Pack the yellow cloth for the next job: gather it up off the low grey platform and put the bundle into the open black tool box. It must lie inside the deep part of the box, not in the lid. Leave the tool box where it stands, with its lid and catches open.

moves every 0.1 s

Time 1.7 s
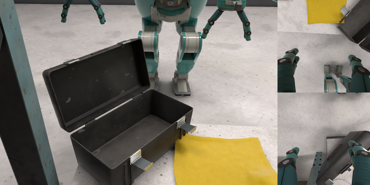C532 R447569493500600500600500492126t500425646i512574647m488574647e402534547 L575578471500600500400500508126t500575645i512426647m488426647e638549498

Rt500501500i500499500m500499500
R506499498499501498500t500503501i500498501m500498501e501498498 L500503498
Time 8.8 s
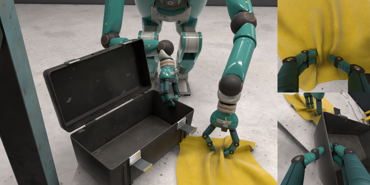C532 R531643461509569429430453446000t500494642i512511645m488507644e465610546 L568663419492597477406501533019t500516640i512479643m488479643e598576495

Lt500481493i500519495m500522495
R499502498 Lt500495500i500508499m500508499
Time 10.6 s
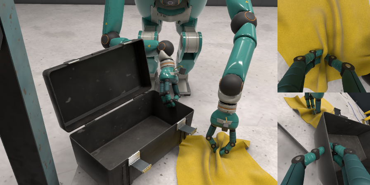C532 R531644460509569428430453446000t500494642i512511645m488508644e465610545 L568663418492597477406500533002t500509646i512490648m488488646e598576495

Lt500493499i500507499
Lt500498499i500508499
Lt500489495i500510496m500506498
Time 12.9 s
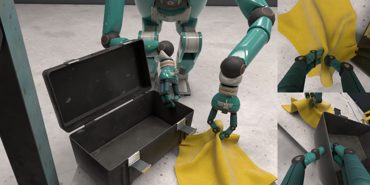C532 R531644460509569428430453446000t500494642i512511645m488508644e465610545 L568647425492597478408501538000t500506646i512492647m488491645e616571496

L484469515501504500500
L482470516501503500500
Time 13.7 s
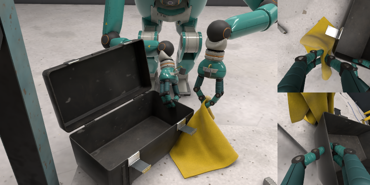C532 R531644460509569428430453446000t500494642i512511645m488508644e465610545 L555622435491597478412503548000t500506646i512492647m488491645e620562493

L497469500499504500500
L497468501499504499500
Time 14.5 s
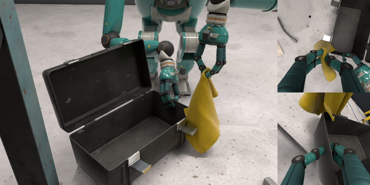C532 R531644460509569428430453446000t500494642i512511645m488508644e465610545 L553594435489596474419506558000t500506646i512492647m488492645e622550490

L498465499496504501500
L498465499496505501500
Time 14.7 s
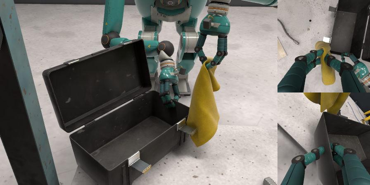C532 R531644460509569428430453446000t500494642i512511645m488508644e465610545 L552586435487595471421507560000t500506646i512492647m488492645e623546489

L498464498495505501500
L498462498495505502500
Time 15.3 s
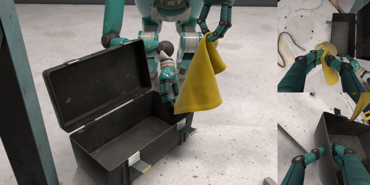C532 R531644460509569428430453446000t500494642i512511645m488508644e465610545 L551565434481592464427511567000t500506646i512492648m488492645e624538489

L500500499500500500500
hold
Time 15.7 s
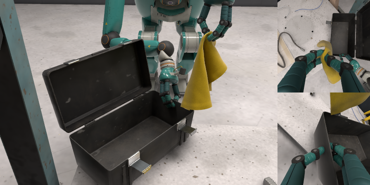C532 R531644460509569428430453446000t500494642i512511645m488508644e465610545 L551565434481592464427511567000t500506646i512492648m488492645e624537488

hold
hold
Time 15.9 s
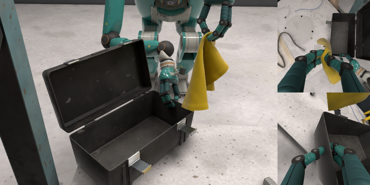C532 R531644460509569428430453446000t500494642i512511645m488508644e465610545 L551565434481592464427511567000t500506646i512492647m488492645e624538489

hold
hold
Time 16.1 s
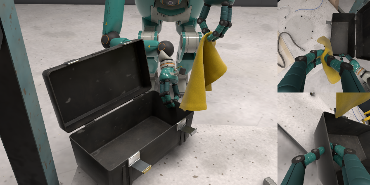C532 R531644460509569428430453446000t500494642i512511645m488508644e465610545 L551565434481592464427511567000t500506646i512492647m488492645e624538489

hold
Rt500519490i500472483
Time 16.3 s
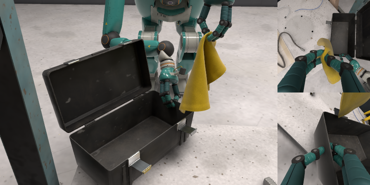C532 R531644460509569428430453446000t500494642i512511645m488508644e465610545 L551565434481592464427511567000t500506646i512492647m488492645e624538489

hold
hold
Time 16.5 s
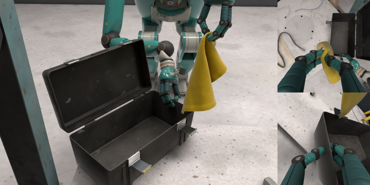C532 R531644460509569428430453446000t500494642i512511645m488508644e465610545 L551565434481592464427511567000t500506646i512492647m488492645e624538489

hold
hold
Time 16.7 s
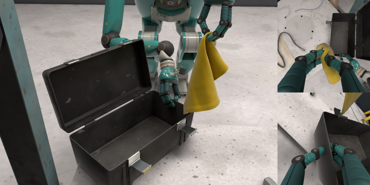C532 R531644460509569428430453446000t500494642i512511645m488508644e465610545 L551565434481592464427511567000t500506646i512492647m488492645e624538489

hold
hold
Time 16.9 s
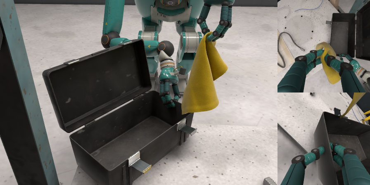C532 R531644460509569428430453446000t500494642i512511645m488508644e465610545 L551565434481592464427511567000t500506646i512492647m488492645e624538489

hold
hold
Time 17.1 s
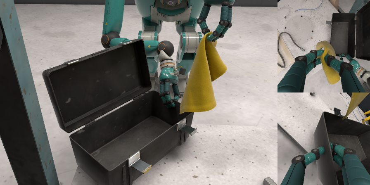C532 R531644460509569428430453446000t500494642i512511645m488508644e465610545 L551565434481592464427511567000t500506646i512492647m488492645e624538489

hold
hold
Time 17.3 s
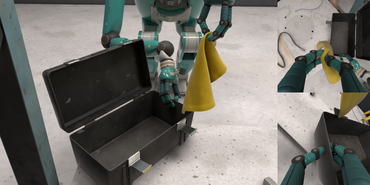C532 R531644460509569428430453446000t500494642i512511645m488508644e465610545 L551565434481592464427511567000t500506646i512492647m488492645e624538489

hold
hold
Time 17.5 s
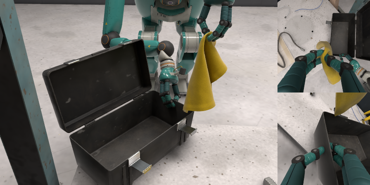C532 R531644460509569428430453446000t500494642i512511645m488508644e465610545 L551565434481592464427511567000t500506646i512492647m488492645e624538489

hold
hold
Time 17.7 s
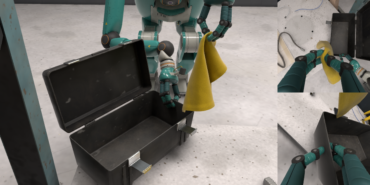C532 R531644460509569428430453446000t500494642i512511645m488508644e465610545 L551565434481592464427511567000t500506646i512492647m488492645e624538489

hold
hold
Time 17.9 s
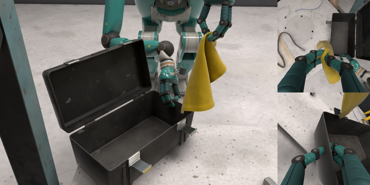C532 R531644460509569428430453446000t500494642i512511645m488508644e465610545 L551565434481592464427511567000t500506646i512492647m488492645e624538489

hold
hold
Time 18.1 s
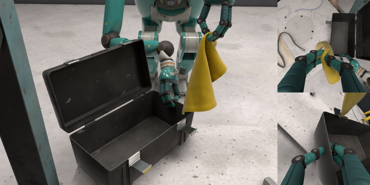C532 R531644460509569428430453446000t500494642i512511645m488508644e465610545 L551565434481592464427511567000t500506646i512492647m488492645e624538489

hold
Rt500519491i500471482m500479489
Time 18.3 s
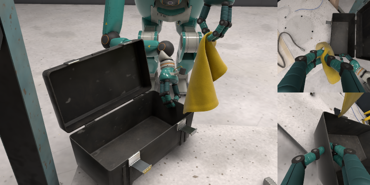C532 R531644460509569428430453446000t500494642i512511645m488508644e465610545 L551565434481592464427511567000t500506645i512492647m488492645e624538489

hold
hold
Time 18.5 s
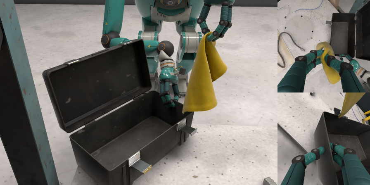C532 R531644460509569428430453446000t500494642i512511645m488508644e465610545 L551565434481592464427511567000t500506645i512492647m488492645e624538489

hold
hold
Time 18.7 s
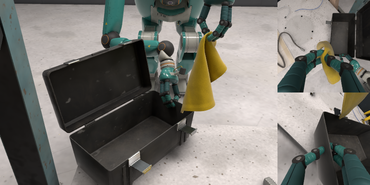C532 R531644460509569428430453446000t500494643i512511645m488508644e465610545 L551565434481592464427511567000t500506645i512492647m488492645e624538489

hold
hold
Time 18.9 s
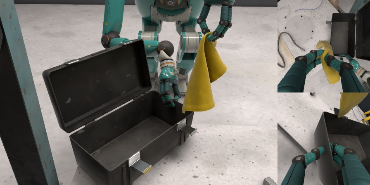C532 R531644460509569428430453446000t500494643i512511645m488508644e465610545 L551565434481592464427511567000t500506646i512492647m488492645e624538489

hold
hold
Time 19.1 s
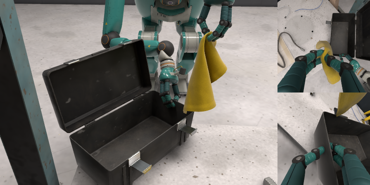C532 R531644460509569428430453446000t500494643i512511645m488508644e465610545 L551565434481592464427511567000t500506646i512492647m488492645e624538489

hold
hold
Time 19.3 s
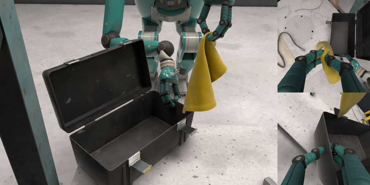C532 R531644460509569428430453446000t500494643i512511645m488508644e465610545 L551565434481592464427511567000t500506645i512492647m488492645e624538489

hold
hold
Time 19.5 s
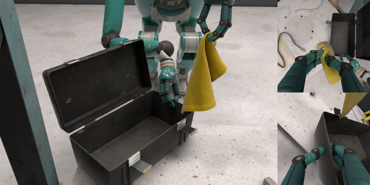C532 R531644460509569428430453446000t500494643i512511645m488508644e465610545 L551565434481592464427511567000t500506646i512492647m488492645e624538489

hold
hold
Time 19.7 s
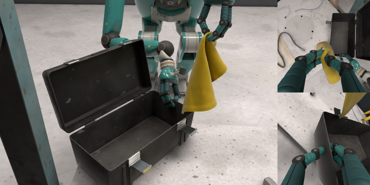C532 R531644460509569428430453446000t500494643i512511645m488508644e465610545 L551565434481592464427511567000t500506646i512492647m488492645e624538489

hold
hold
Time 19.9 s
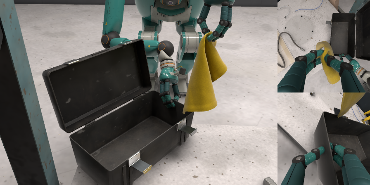C532 R531644460509569428430453446000t500494643i512511645m488508644e465610545 L551565434481592464427511567000t500506646i512492647m488492645e624538489

hold
hold
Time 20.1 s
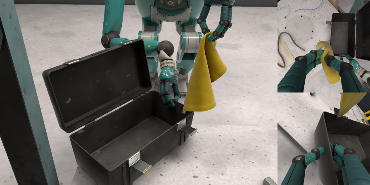C532 R531644460509569428430453446000t500494643i512511645m488508644e465610545 L551565434481592464427511567000t500506646i512492647m488492645e624538489

hold
hold
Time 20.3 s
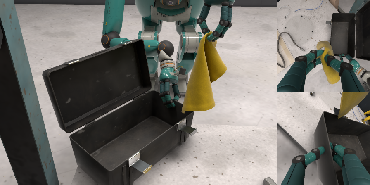C532 R531644460509569428430453446000t500494643i512511645m488508644e465610545 L551565434481592464427511567000t500506646i512492647m488492645e624538489

hold
R499505502t500511495i500481490m500487494 L490498496499500500500
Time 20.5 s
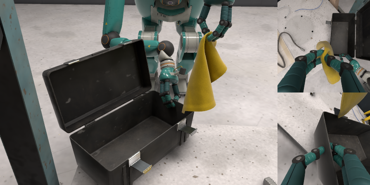C532 R531644460509569428430453446000t500494643i512511645m488508644e465610545 L551565434481592464427511567000t500506646i512492647m488492645e624538489

R498504502t500502499i500496499m500498499 L479495492
R498503502t500499500i500501500m500501500 L471494491498501500500
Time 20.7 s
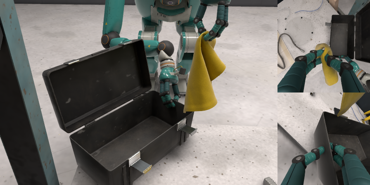C532 R531644460509569428430453446000t500494643i512512646m488508645e465610545 L547564432481591464427511567000t500506646i512492647m488492645e619537487

R499499502t500497500i500502500m500502500 L468494491498501500500
R499488505t500496500i500503499m500503499 L467494490497500500500
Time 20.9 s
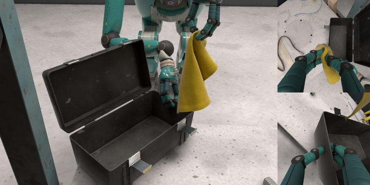C532 R531643460509569429430453446003t500492643i512514646m488510645e465610545 L540563430481591463427512567000t500506646i512492647m488492645e613536485

R499474510t500492501i500506500m500506500 L468494490497500500500
R500462517t500482502i500516500m500517501e496499499 L469494491497500500500
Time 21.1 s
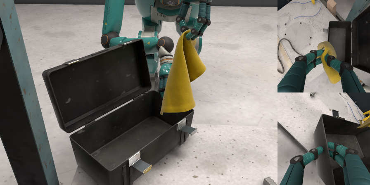C532 R530638462508569429430453446009t500489643i512517646m488513645e465610546 L533562428481590461427514567000t500506645i512492647m488492645e606534484

R501459523500499500500t500475502i500526500m500528500e497499498 L469495492498501500500
R504468528501495503500t500479501i500517500m500525500e496500500 L469495492497501500500
